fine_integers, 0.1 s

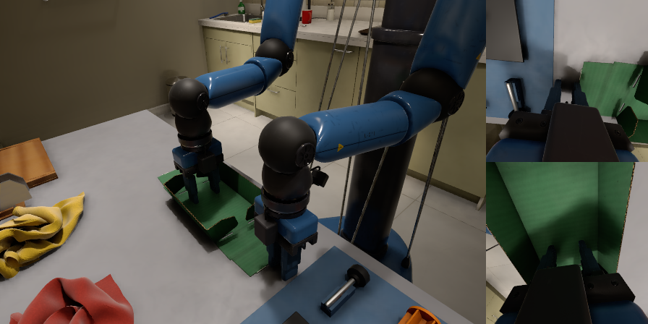R 500 -69 814, 0 0 -100, 100 3 0, 46. L 495 192 813, 5 3 -100, -5 -100 -3, 24. Base. Camera 721 436 1229, -47 -71 -53, -81 58 -6
49978,-6932,81362,21884,22460,-5,4586,49536,19177,81323,-31102,724,-746,2389,0,0,0

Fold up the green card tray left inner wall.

49596,-6969,79540,21915,22521,-70,4601,49491,18874,81275,-31148,545,-3186,2584,6,-1,3
